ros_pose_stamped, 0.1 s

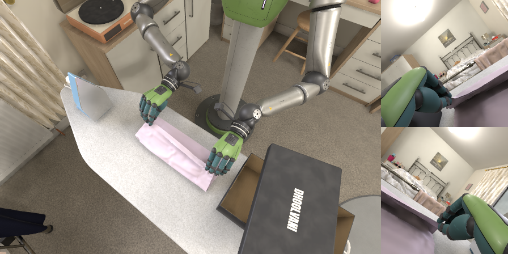R 676 -104 953, 68 -8 -73, 73 -8 68, 0, tips 15 42 124, 23 51 126, 4 47 126, -12 47 122, -28 49 110. L 721 166 953, 69 -8 -72, -72 6 -69, 0, tips 15 -39 126, 20 -49 125, 4 -48 126, -13 -47 122, -27 -49 110. Camera 900 217 1588, -39 -25 -89, -51 86 -2
right_pose: {position: {x: 0.6760, y: -0.1043, z: 0.9534}, orientation: {x: 0.692, y: 0.622, z: 0.243, w: 0.275}}
right_gripper: {position: 0.0000}
right_thumb: {thumb_x: 0.0149, thumb_y: 0.0415, thumb_z: 0.1244}
right_index: {index_x: 0.0226, index_y: 0.0511, index_z: 0.1258}
right_middle: {middle_x: 0.0039, middle_y: 0.0475, middle_z: 0.1259}
right_ring: {ring_x: -0.0124, ring_y: 0.0468, ring_z: 0.1219}
right_little: {little_x: -0.0280, little_y: 0.0491, little_z: 0.1095}
left_pose: {position: {x: 0.7213, y: 0.1663, z: 0.9527}, orientation: {x: -0.626, y: 0.685, z: -0.280, w: 0.244}}
left_gripper: {position: 0.0000}
left_thumb: {thumb_x: 0.0146, thumb_y: -0.0387, thumb_z: 0.1256}
left_index: {index_x: 0.0205, index_y: -0.0489, index_z: 0.1251}
left_middle: {middle_x: 0.0041, middle_y: -0.0476, middle_z: 0.1264}
left_ring: {ring_x: -0.0128, ring_y: -0.0472, ring_z: 0.1219}
left_little: {little_x: -0.0271, little_y: -0.0488, little_z: 0.1095}

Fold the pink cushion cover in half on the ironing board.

right_pose: {position: {x: 0.6747, y: -0.1039, z: 0.9526}, orientation: {x: 0.690, y: 0.620, z: 0.246, w: 0.280}}
right_thumb: {thumb_x: 0.0168, thumb_y: 0.0574, thumb_z: 0.1182}
right_index: {index_x: 0.0205, index_y: 0.0413, index_z: 0.1218}
right_middle: {middle_x: 0.0045, middle_y: 0.0426, middle_z: 0.1234}
right_little: {little_x: -0.0279, little_y: 0.0490, little_z: 0.1095}
left_pose: {position: {x: 0.7203, y: 0.1664, z: 0.9524}, orientation: {x: -0.623, y: 0.684, z: -0.286, w: 0.247}}
left_gripper: {position: 0.0003}
left_thumb: {thumb_x: 0.0167, thumb_y: -0.0578, thumb_z: 0.1189}
left_index: {index_x: 0.0197, index_y: -0.0393, index_z: 0.1216}
left_middle: {middle_x: 0.0047, middle_y: -0.0426, middle_z: 0.1234}
left_ring: {ring_x: -0.0128, ring_y: -0.0478, ring_z: 0.1219}
left_little: {little_x: -0.0272, little_y: -0.0488, little_z: 0.1095}
